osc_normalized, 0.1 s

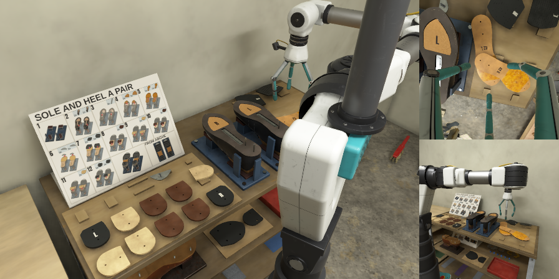R 284 -582 151, 1 -1 -100, -59 -81 0, 100, tips 0 -57 199, 49 28 199, -49 29 200. Base. Camera -67 510 823, 42 -66 -62, -84 -54 0

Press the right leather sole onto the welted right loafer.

[-0.052, -0.076, -0.032, 0.000, 0.001, -0.153, -0.40, 0.000, -0.036, 0.000, 0.033, 0.019, 0.000, -0.033, 0.013, 0.000, 0.000, 0.000, 0.000]
